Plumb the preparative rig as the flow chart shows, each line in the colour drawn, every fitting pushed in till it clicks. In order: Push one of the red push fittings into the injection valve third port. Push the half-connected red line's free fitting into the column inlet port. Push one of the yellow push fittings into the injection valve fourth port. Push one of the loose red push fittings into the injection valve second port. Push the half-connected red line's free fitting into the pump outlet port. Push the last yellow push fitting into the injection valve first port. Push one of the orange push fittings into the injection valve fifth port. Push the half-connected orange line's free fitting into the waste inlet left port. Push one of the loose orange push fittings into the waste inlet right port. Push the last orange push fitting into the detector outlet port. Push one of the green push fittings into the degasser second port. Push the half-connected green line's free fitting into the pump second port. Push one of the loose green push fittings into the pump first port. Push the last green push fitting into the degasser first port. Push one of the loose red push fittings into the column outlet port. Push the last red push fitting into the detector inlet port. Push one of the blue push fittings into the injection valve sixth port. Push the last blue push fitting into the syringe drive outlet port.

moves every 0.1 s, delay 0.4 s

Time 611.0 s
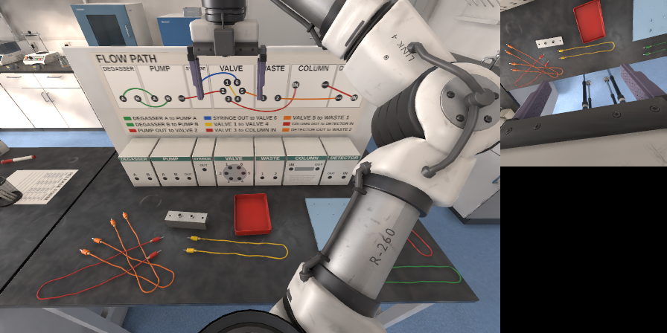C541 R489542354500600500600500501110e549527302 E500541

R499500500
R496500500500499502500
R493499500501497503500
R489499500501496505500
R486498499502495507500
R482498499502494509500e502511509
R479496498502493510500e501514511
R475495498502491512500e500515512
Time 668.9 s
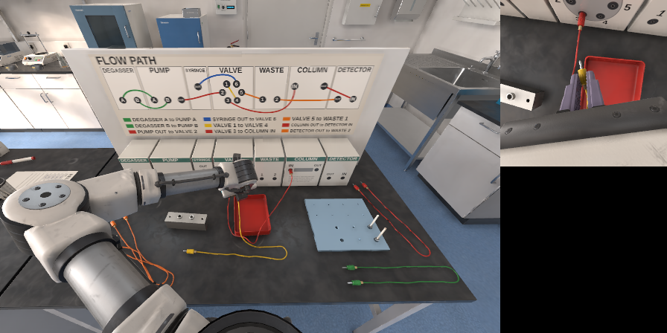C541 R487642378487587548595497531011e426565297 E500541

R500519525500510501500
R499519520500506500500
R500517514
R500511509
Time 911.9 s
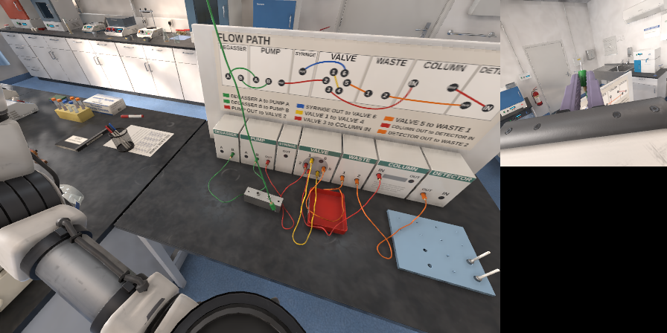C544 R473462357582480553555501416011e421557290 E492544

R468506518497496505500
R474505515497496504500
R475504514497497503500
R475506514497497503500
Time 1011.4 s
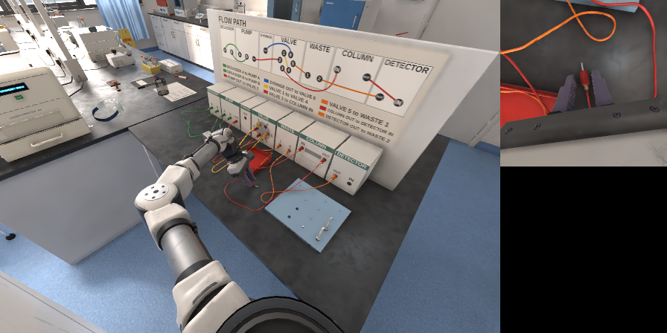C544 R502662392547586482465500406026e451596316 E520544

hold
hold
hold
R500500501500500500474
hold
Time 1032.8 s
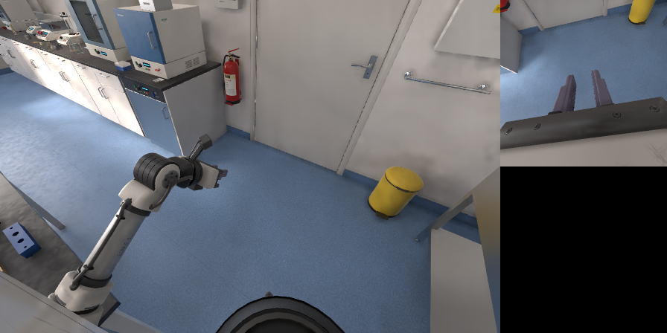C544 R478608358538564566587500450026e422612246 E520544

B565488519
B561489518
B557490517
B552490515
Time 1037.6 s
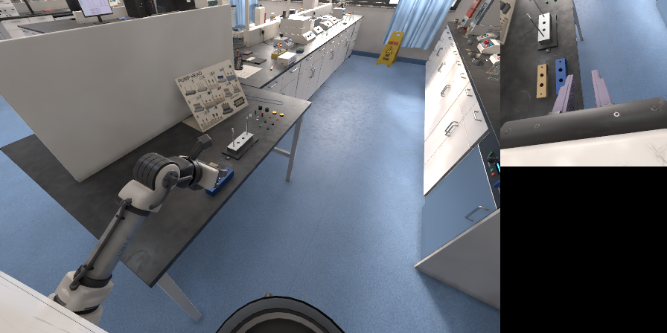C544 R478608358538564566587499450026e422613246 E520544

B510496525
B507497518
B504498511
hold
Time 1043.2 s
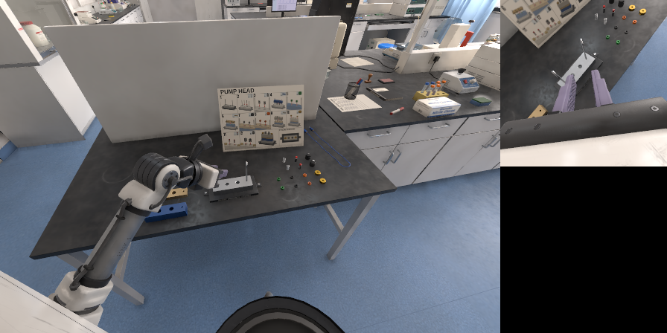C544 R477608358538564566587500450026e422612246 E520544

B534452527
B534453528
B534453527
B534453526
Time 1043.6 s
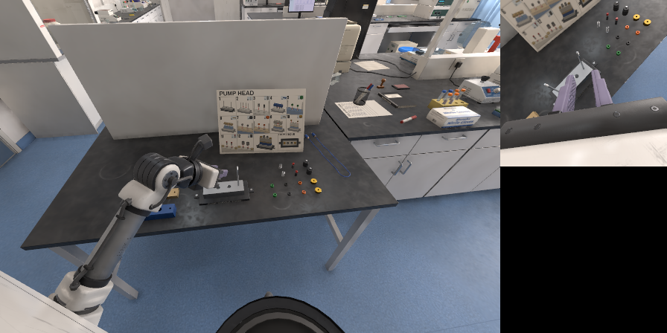C544 R477608358538564566587500450026e422613246 E520544

B533453526
B532454526
B532455526
B532456525
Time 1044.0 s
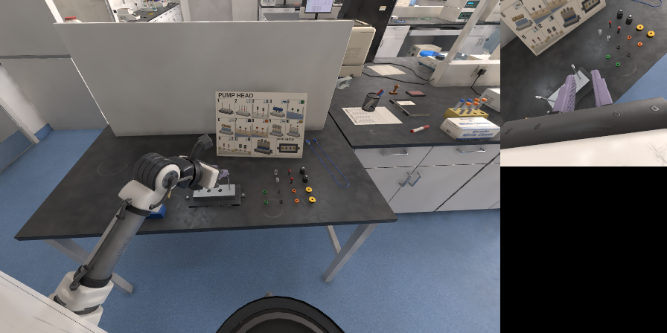C544 R478608358538564566587500450026e422613246 E520544

B531457525
B530457524
B530458523
B529459523
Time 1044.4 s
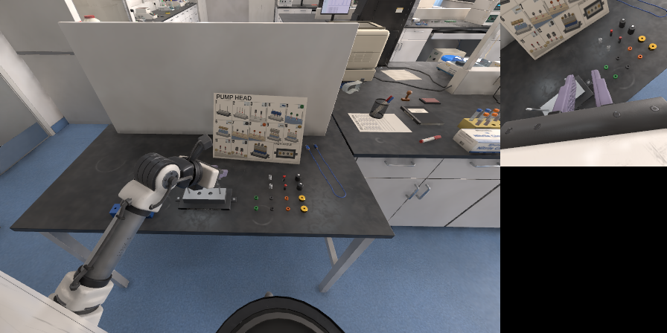C544 R478608358538564567587500450026e422613246 E520544

B528460523
B527461522
B527462521
B526463521
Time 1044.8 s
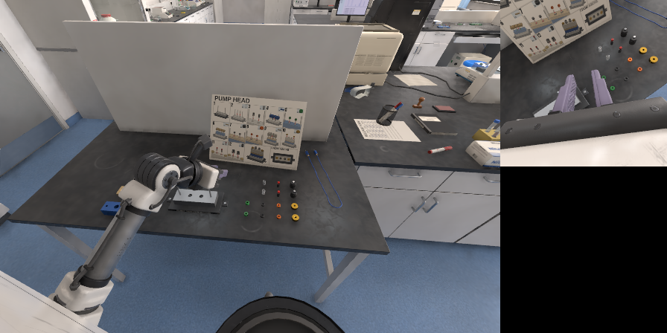C544 R477608358538564567587500450026e422613246 E520544

B526464520
B525466520
B524467519
B522468518
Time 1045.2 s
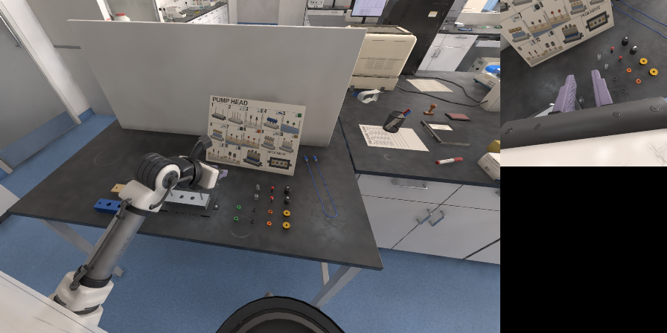C544 R477608358538564566587500450026e422612246 E520544

B521469517
B520470517
B520472516
B519473515
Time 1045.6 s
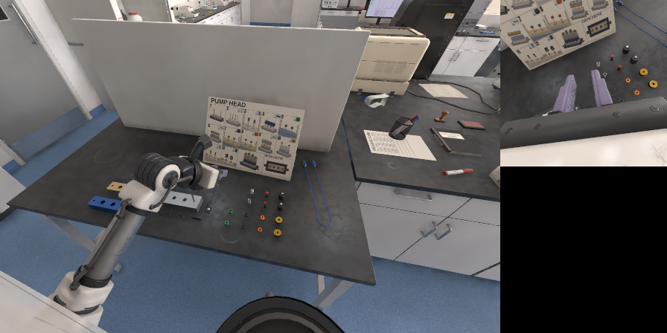C544 R478608358538564566587500450026e422612246 E520544

B518475514
B516476513
B515478512
B514479512
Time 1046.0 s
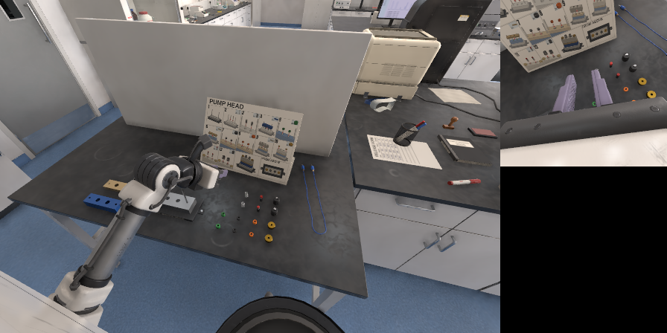C544 R477608358538564567587500450026e422612246 E520544

B514481511
B513482510
B511484509
B510485508
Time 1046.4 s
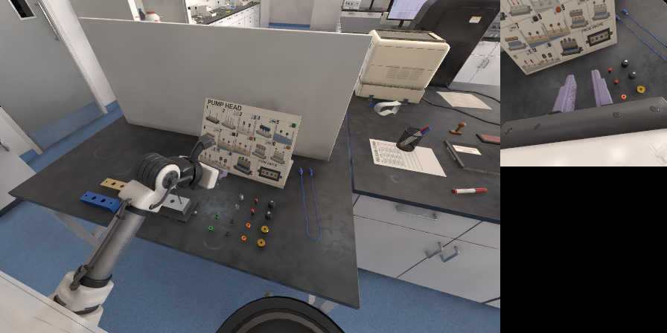C544 R477608358538564567587500450026e422613246 E520544

B509487507
B508489506
B506491506
B505492505
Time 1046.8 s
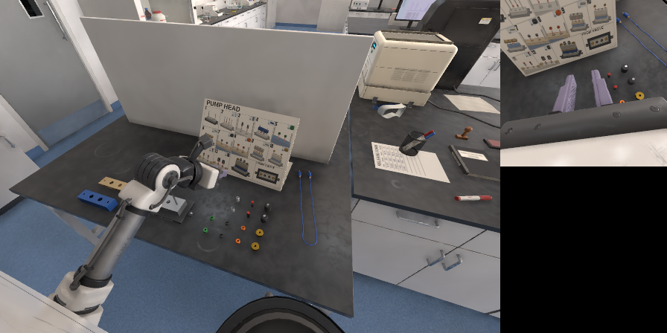C544 R477608358538564567587500450026e422612246 E520544

B504494504
B503495502
B502497501
hold
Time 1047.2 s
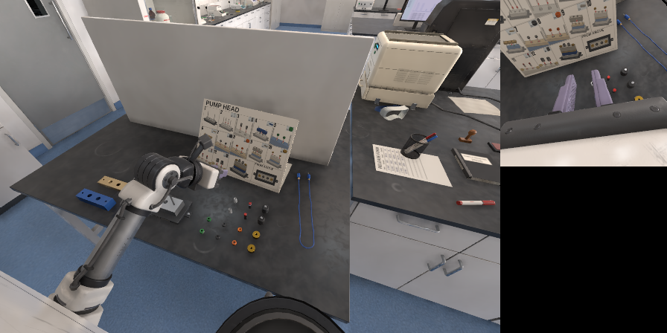C544 R478608358538564567587500450026e422612246 E520544

hold
hold
R503493504498500500500
R508487511496500500500
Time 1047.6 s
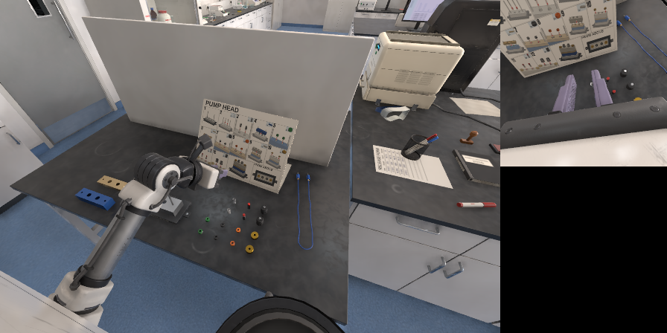C544 R477608358538564567587500450026e422613246 E520544

R517492522493499500500
R526503531490498500500
R535509536488496501500e503470561
R539510537488496502500e508468563
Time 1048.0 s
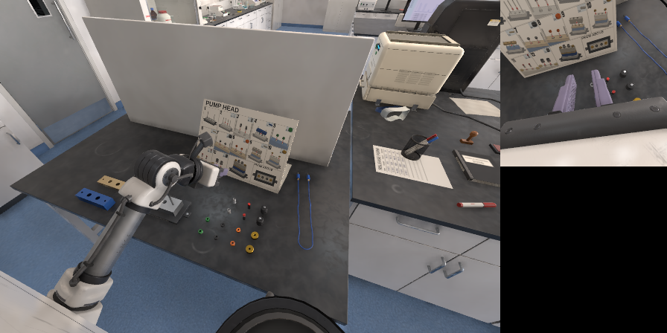C544 R479605360538566565587498450026e421609250 E520544

R542508535489495503500
R544506533491495504500
R546504530492494504500
R548502527494494504500e531476555
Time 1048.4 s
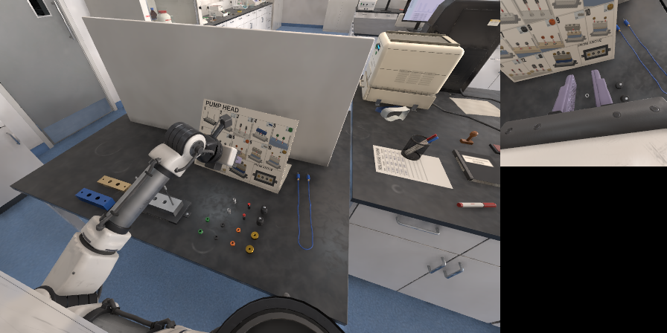C544 R492608374535576555589492455026e422598274 E520544

R550500524495494504500e534474551
R551498522496494504500
R553496519497493504500
R554493517499493504500
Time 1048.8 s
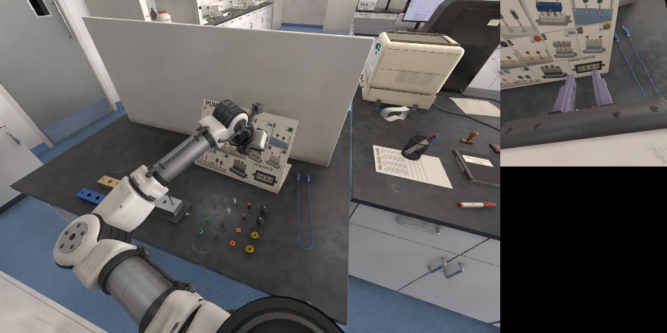C544 R510610387527584548593491463026e432588298 E520544

R555492513500493503500
R554492510500493503500e547481531
R554496507501493503500e548482527
R553502505502493502500e547489523
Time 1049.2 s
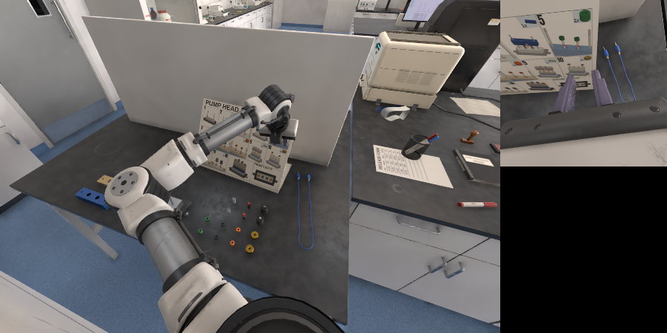C544 R532608395517587546596495472026e450578317 E520544

R544520505503494501500e540504518
R532538506502496501500e528516512
R518552505502497500500e515524507
R509556502e506527502
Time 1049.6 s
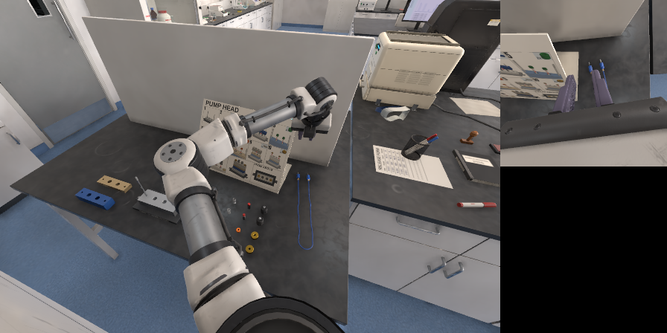C544 R554607398509587548598499482026e469572329 E520544

R501558500e499529499
R499554498500501500500e498526498
R497550496
R498542495
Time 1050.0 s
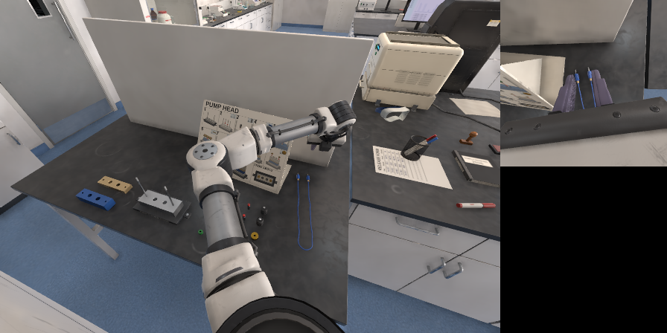C544 R563626400506586550599500487026e477581333 E520544

R498535495499501500500
R498527496
R498515498
R499506498
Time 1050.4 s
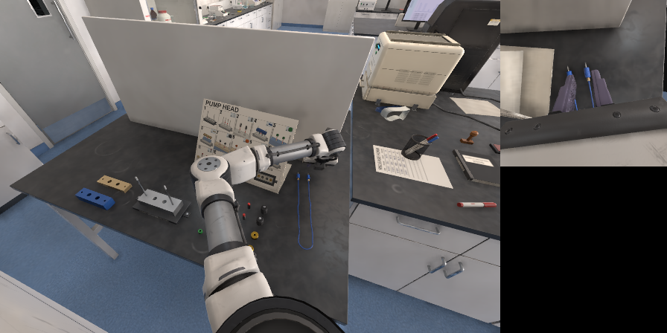C544 R563644399506586550599501486026e477589332 E520544

hold
hold
R502509503e504501501
R503517506e506505501
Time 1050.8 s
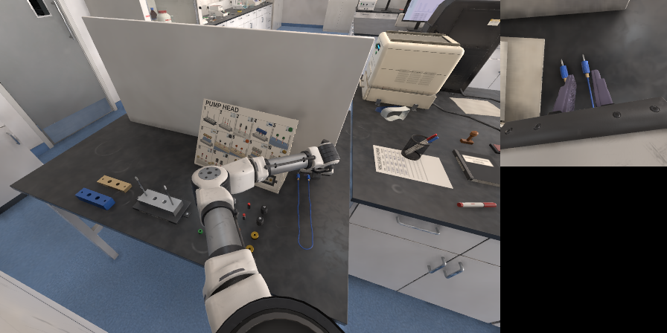C544 R562653398507587549599500485026e476596331 E520544

R504522508e507509500
R503520509500501499500e506510500
R502516508
R501511506
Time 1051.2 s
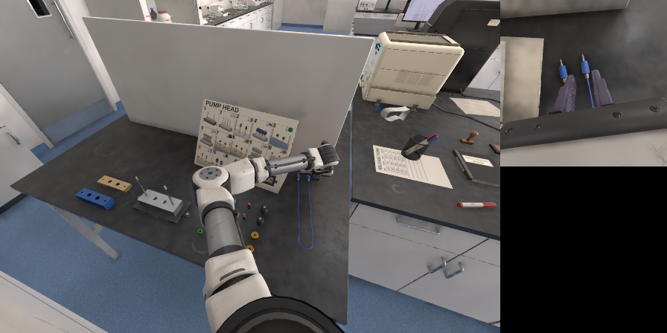C544 R563657399507587550599501485026e477597331 E520544

hold
hold
hold
R499500500500500500474
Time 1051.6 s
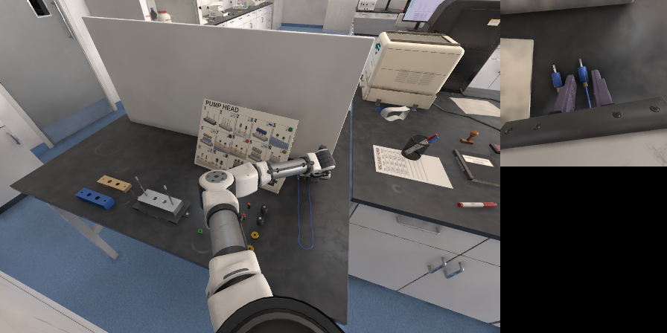C544 R563663402508587549599500484026e480600331 E520544

hold
hold
hold
hold
hold
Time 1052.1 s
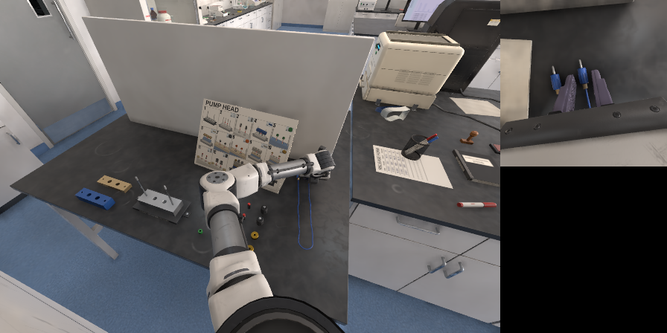C544 R563663402508587549599500484026e480600331 E520544

R500499501
R500493501
R500486500
R500478500
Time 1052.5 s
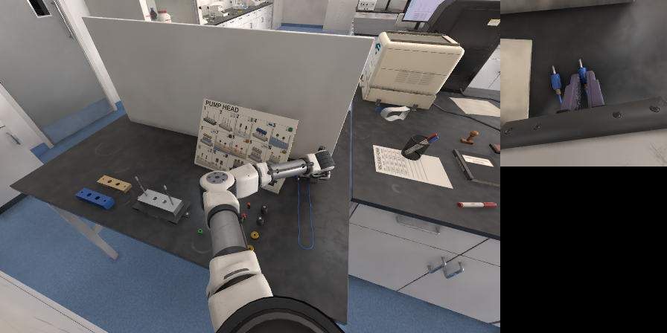C544 R563664402508587549599500484011e480600331 E520544

R500474500e499485503
R501474500e499483503
R500478500
R500487500
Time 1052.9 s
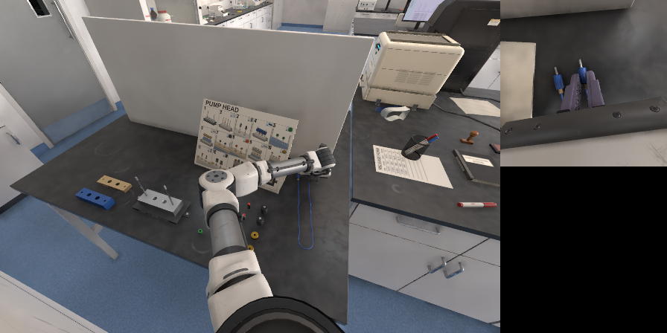C544 R563659402508587549599500484011e479598331 E520544

hold
hold
hold
R500487500502501500500
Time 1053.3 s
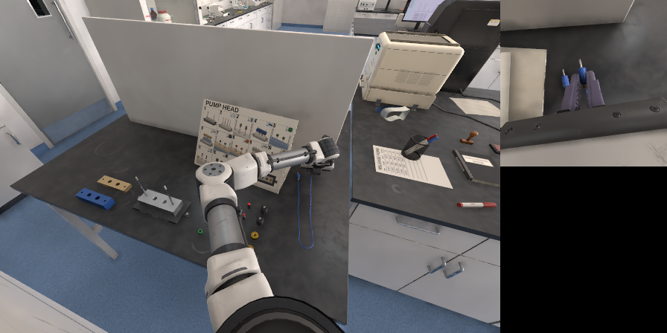C544 R563650402508587549599500484011e478593332 E520544

R500472500504503499500
R500457500505506499500e488482498
R500451499506507499500e485476497
R499445500507508498500e484475496
R499443500508508498500e484476495
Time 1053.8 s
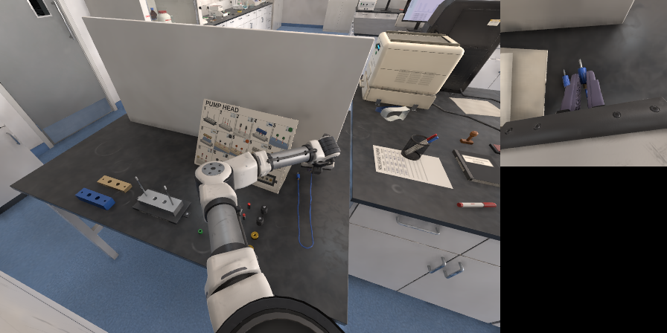C544 R563646402509586551599500483011e477591332 E520544

R499441500507508498500
R500440500507508498500e489477495
R501440500507509497500e489476494
R500441500508509497500e488478493
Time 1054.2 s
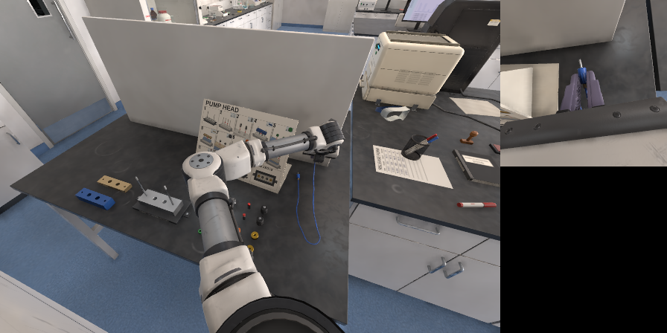C544 R563626402516580557596500473011e471581330 E520544

R499442500507508497500e489482493
R499441501507508496500e492482494
R500442501507508496500e493483494
R500441501507508496500e494484494
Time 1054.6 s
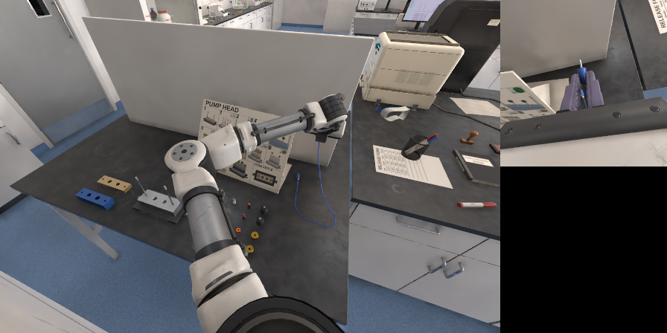C544 R563601402526574563592500462011e466572328 E520544

R499441501507508496500e496485495
R499441500507509496500e498486496
R500441500507509495500e500486497
R501441500506508495500e503485498
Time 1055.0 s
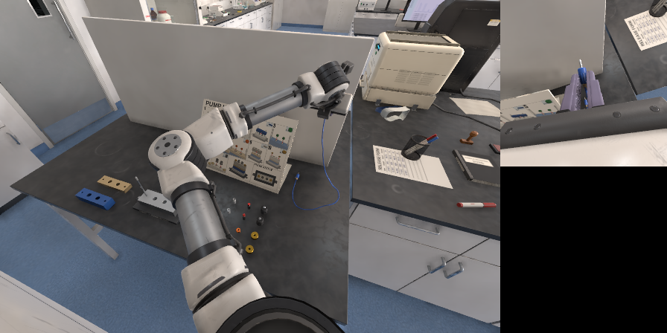C544 R563577402537566566587500452011e464565326 E520544

R502440501506508495500e505486499
R501440501506508495500e507487500
R500441501506508494500e508487500
R500441500506508494500e511486501
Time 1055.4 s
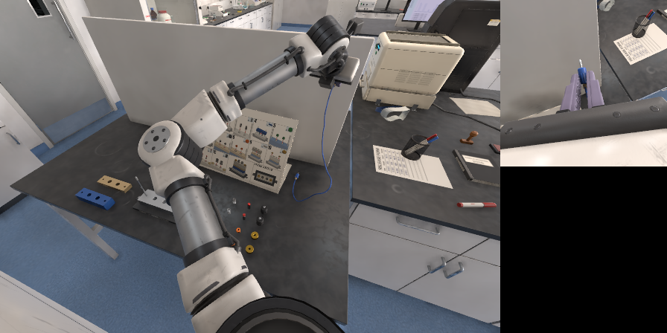C544 R563553402549557567581500441011e463559324 E520544

R501441500506508494500e513485501
R500440500506508494500e515484501
R500441500506508494500e518483501
R500441499506508494500e521481501
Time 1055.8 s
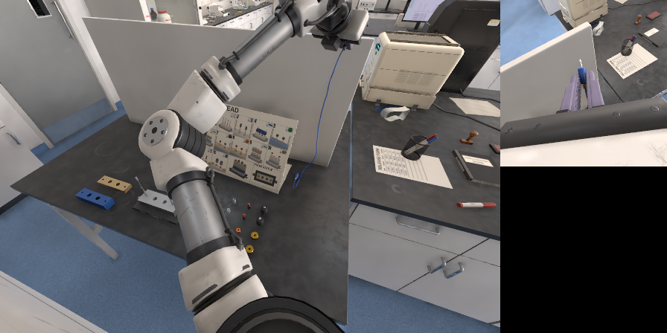C544 R563529403560547565574499432011e467553324 E520544

R500441500506508494500e524478500
R500440500505508493500e528475498
R500441498505508493500e529472495
R500443492505508493500
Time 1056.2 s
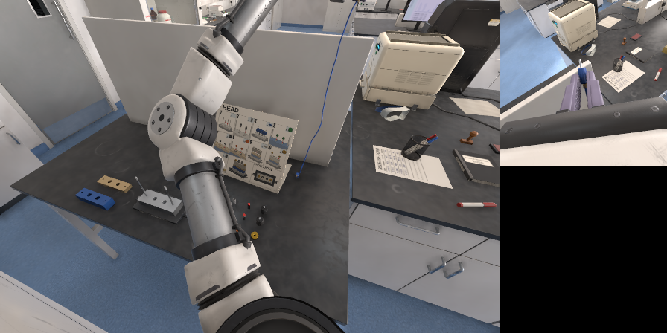C544 R563504402571537560565500424011e475545325 E520544

R500448480505508493500
R500456467504508493500
R501468454504508493500
R501480446504508493500e474511500
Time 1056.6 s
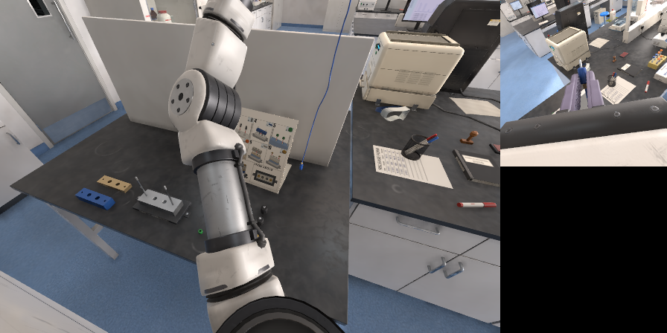C544 R563480402580526553555500417011e487534323 E520544

R501488442503509492500e470517502
R501491440503510492500e474518502
R502492440503510493500e480517502
R502493440503509493500e483515501
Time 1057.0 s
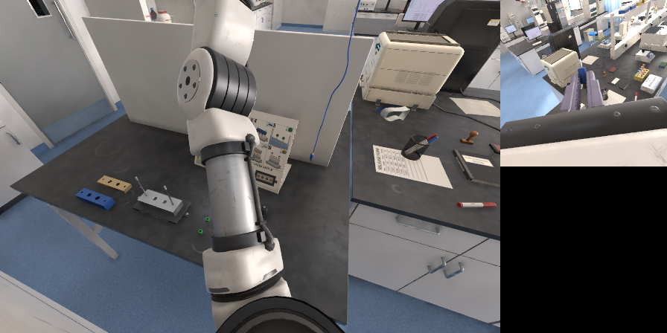C544 R564464387588515545546500411011e484533321 E520544

R502493440502509492500e485514501
R501493440502509492500e488513501
R501492440502509492500e491510501
R501492441502509493500e493508501
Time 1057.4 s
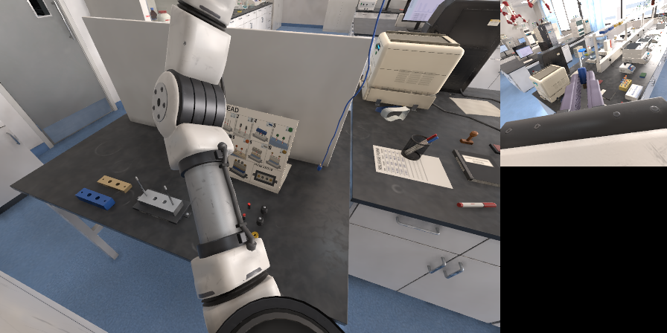C544 R564460363594504534534500406011e474539322 E520544

R501493444501509493500e494505500
R501493447501508493500e496504500
R501494454501507494500e498503500
R501495461501506495500e499501500
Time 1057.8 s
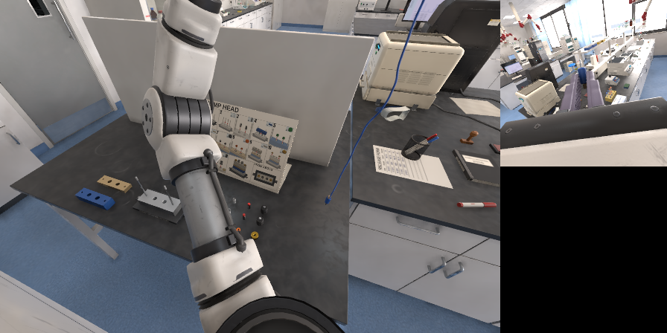C544 R565456338597492523523500403011e470543322 E520544

R500496470500505496500e500500500
R500497479500504497500e500500500
R500498488
hold
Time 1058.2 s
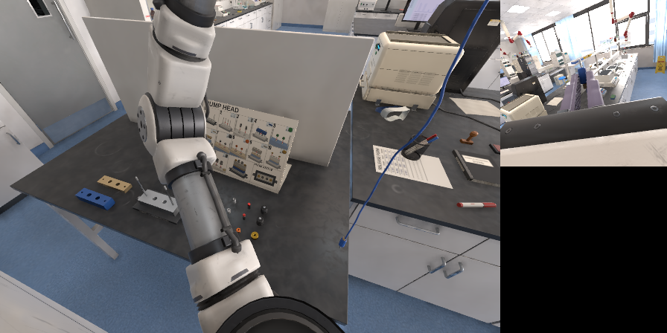C544 R565454320598484514514500401011e468544321 E520544

hold
hold
hold
hold
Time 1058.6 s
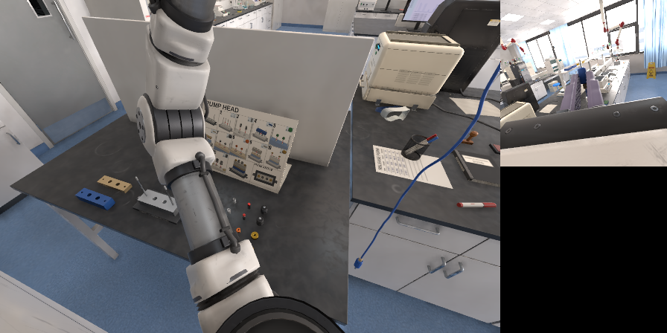C544 R565452310597479508509500400011e468544321 E520544

hold
hold
B499501499
B498503499
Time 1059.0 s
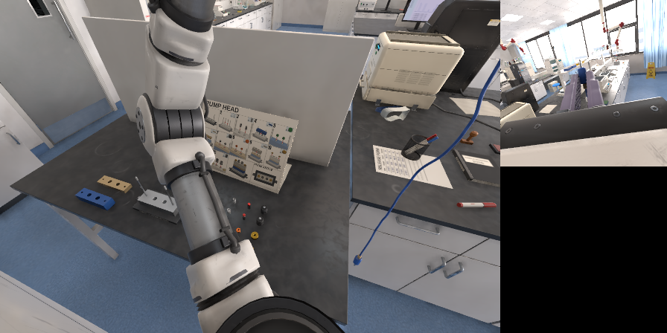C544 R565452310598479508508500400011e468544321 E520544

B497505498
B496506497
B495508495
B494509494
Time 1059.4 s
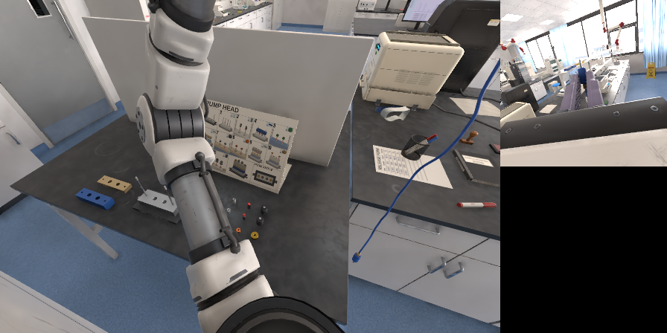C544 R565453310598480508509500400011e468544321 E520544

B493511493
B491513493
B490515492
B489516491
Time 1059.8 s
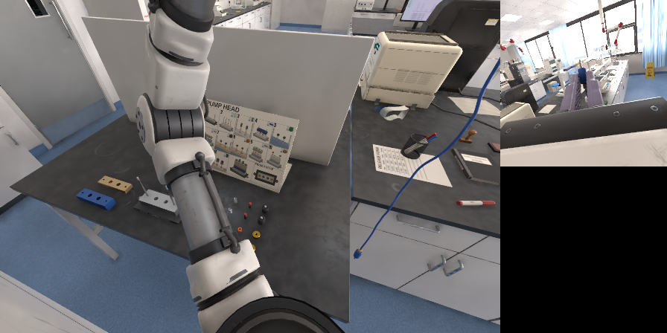C544 R565453310598480508509500400011e468544321 E520544

B489518490
B488519489
B486521488
B485522488
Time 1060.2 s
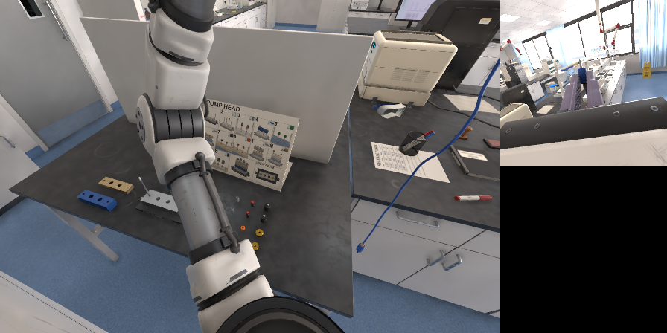C544 R565452310598479508509500400011e468544321 E520544

B484524487
B484526486
B483527485
B482529484
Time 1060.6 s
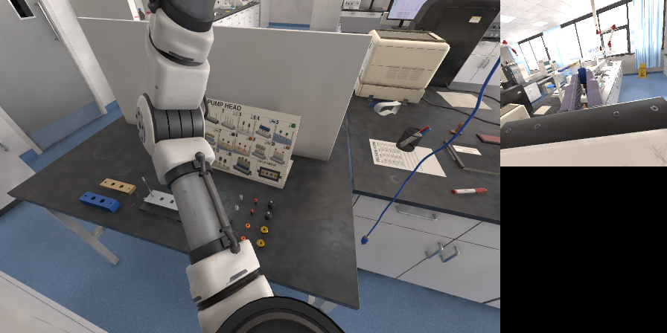C544 R565453310598480508509500400011e467544321 E520544

B480530483
B479531482
B479532482
B478534481
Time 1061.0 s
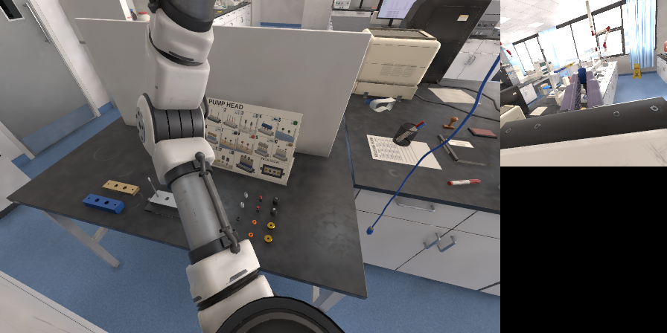C544 R565453310597479508509500400011e467544321 E520544

B478536481
B477537480
B476538479
B475538478
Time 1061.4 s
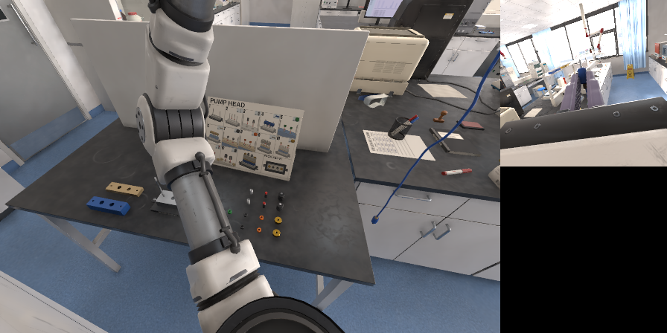C544 R565452310598479508509500400011e467544321 E520544

B474540478
B474541478
B473542477
B473543476
